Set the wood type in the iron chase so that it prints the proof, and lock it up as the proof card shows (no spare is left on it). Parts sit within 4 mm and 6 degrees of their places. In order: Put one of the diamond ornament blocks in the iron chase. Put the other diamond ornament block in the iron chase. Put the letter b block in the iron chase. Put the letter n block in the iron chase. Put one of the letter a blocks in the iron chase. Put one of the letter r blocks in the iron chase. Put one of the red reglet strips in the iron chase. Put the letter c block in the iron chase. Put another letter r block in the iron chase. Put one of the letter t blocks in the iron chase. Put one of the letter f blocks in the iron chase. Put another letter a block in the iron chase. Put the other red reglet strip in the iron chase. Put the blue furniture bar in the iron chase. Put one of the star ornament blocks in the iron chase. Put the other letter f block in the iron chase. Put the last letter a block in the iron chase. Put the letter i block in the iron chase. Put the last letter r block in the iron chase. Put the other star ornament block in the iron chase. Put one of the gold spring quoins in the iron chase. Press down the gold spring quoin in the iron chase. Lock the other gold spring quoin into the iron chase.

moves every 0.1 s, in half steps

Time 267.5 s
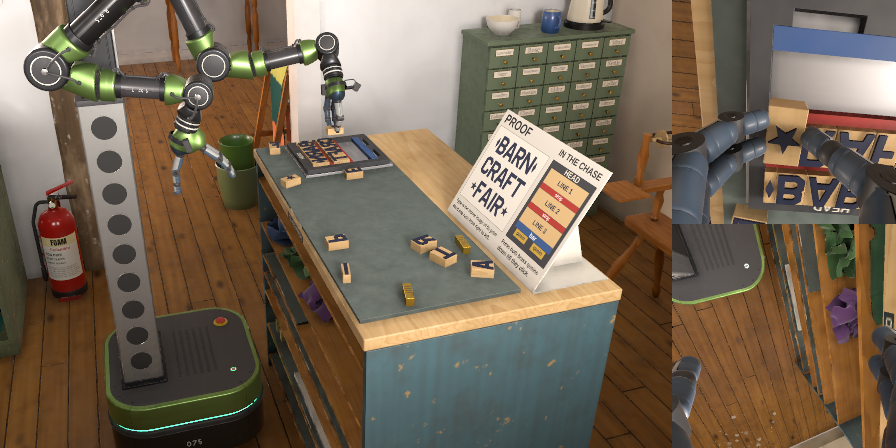C528 R410696683526596505595473517126t500425646i512574647m488574647e329617673 L494698790500600501532501405024t500521645i512481647m488480646e403649794

hold
L513504506
L530510506
L543512507
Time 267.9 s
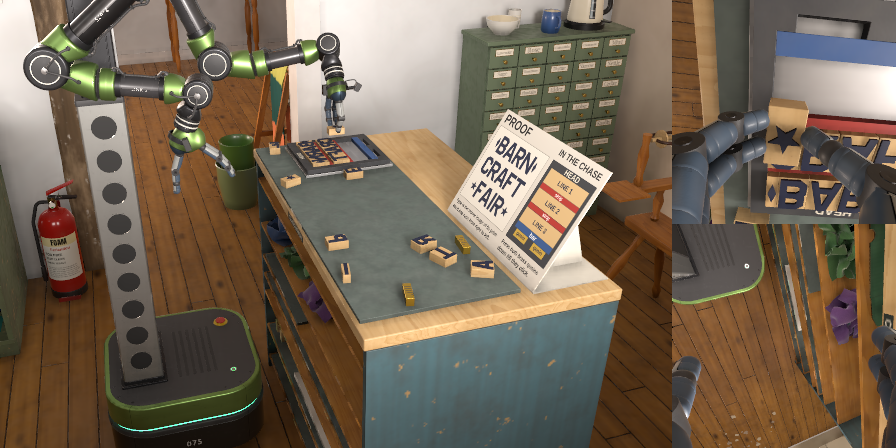C528 R410695684527596505595473517126t500425646i512574647m488574647e329617674 L495699791500600500532500405024t500521645i512481647m488480646e405648794

L544512509
L530508506
hold
hold
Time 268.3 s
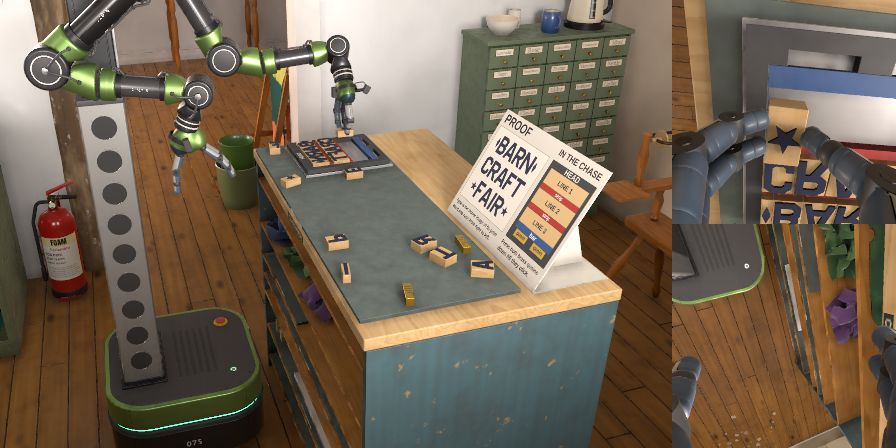C528 R410696684526596505595473517126t500425646i512574647m488574647e329617674 L502701793500600501532501405024t500521645i512481647m488480646e411645795

L498498501
hold
hold
L497502499499498498500
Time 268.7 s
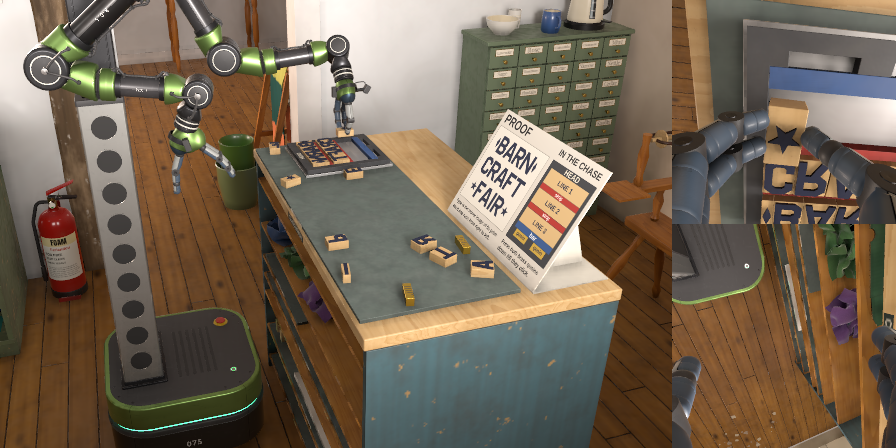C528 R410696684527596505595473517126t500425646i512574647m488574647e329617674 L502701793500600501532500405024t500521645i512481647m488480646e411645795

L496508501
L494516502499496498500
L497522502
L498524501
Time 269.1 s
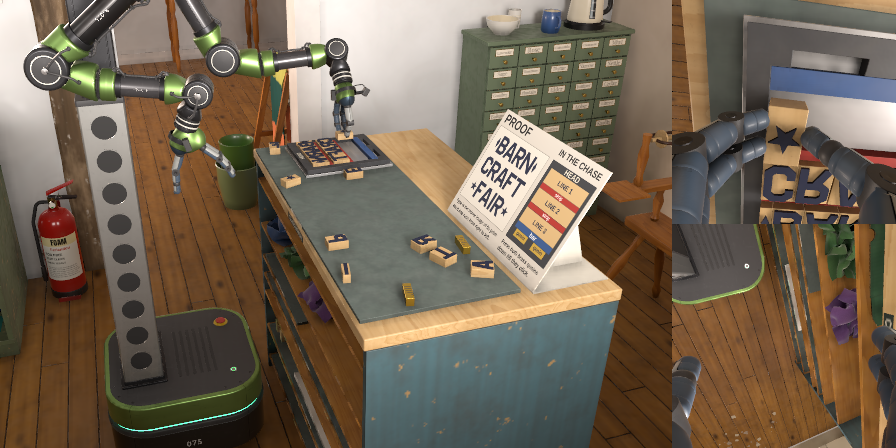C528 R410695684527596505595473517126t500425646i512574647m488574647e329617674 L501704793501600500534500406024t500521645i512481647m488480646e410646795

L500522500t500490497i500509497
L499518503
L499514506
L499508506
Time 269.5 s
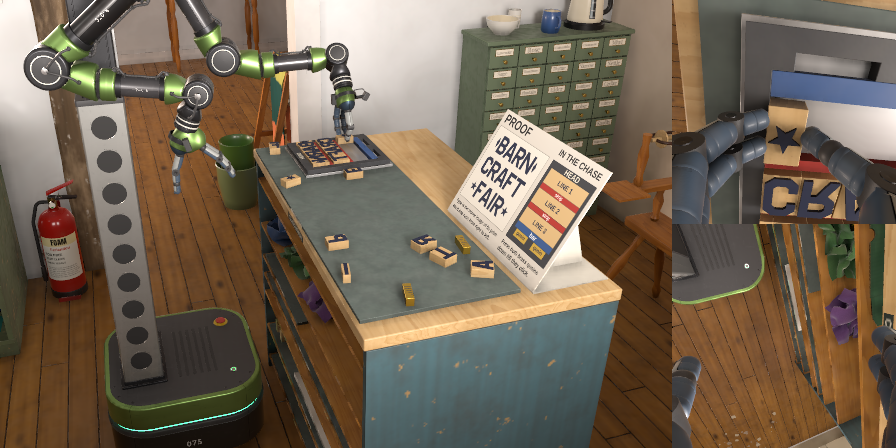C528 R410696684527596505595473517126t500425646i512574647m488574647e329617674 L501707794501600500534500406024t500521645i512481647m488480646e410646795

hold
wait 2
Lt500495498i500505498m500503499
Lt500499500i500501500m500501500
Lt500501500i500498500m500498500
